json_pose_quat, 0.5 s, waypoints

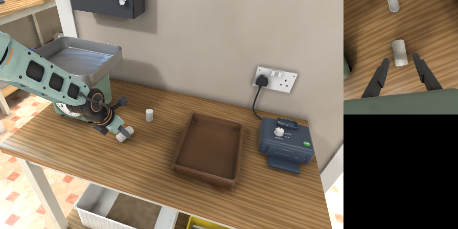R 724 -113 37, 47 -15 -87, -30 -96 0, 52. Camera 195 -433 612, 75 20 -63, 30 -95 5
{"arm": {"position": [0.724, -0.113, 0.037], "rotation": [0.038, 0.956, -0.144, 0.254], "gripper": 0.052}}

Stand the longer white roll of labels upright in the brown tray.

{"arm": {"position": [0.729, -0.113, 0.009]}}
